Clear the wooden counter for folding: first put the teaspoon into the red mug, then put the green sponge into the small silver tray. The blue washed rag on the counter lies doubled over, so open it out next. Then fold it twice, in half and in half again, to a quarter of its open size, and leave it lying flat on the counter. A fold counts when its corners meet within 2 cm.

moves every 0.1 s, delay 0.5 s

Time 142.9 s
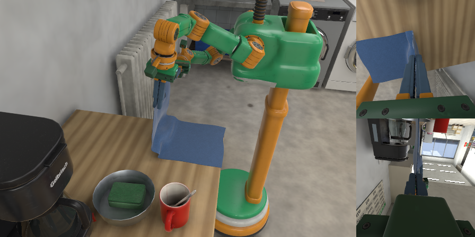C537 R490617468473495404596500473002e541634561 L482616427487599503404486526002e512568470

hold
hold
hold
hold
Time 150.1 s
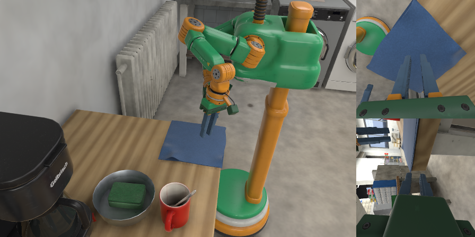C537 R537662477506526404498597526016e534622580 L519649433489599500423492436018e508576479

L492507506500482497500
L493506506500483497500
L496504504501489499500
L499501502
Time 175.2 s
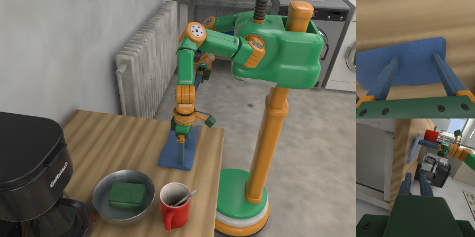C537 R513647498467520408509404475017e541612598 L503661421500600499475499403069e509576464

L498462513
L496464521
L495465526
L495469526
L497481517
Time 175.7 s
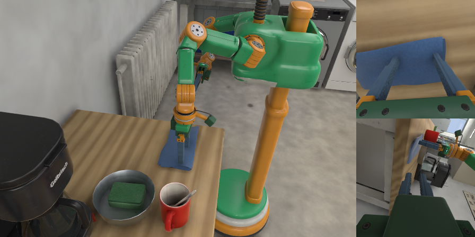C537 R513648498468521408509404475017e541612598 L503656421500600499475499403069e510572467

Le503496503
hold
hold
L501499501
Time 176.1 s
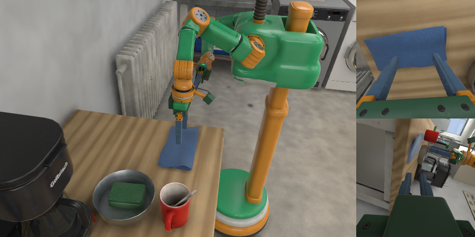C537 R513647498468520408509404475017e541612598 L500639431499600499475499403069e514565479

hold
R502499501500500501540
R502500501500500501540
R501500500500500500540
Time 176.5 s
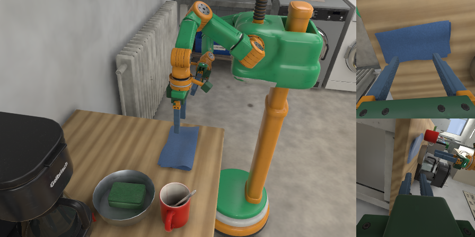C537 R513647498468521408509404475017e541612598 L500638432500600500475500403069e514564479

R501500500500500500528
R501499500500500500500
hold
hold
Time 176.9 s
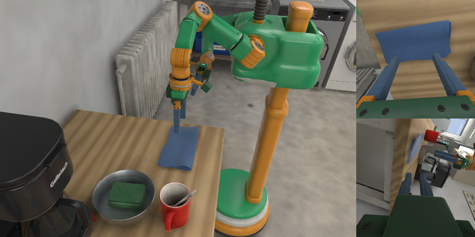C537 R513647498467520408510404475032e541612598 L499638433500600500475500403069e514564479

hold
hold
hold
hold
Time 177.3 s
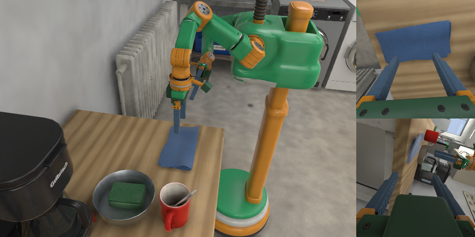C537 R513647498467521408510404475070e540612598 L500638432500600500475500403069e514564479

hold
hold
hold
hold
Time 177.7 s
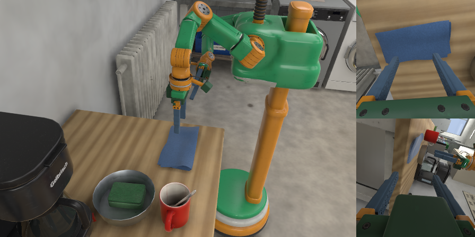C537 R513647498467521408510404475070e540612598 L500638432500600500475500403069e514564479

hold
hold
hold
hold
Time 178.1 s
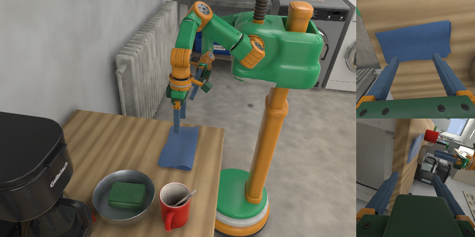C537 R513647498467521408510404475070e540612598 L500638432500600500475500403069e514564479

done
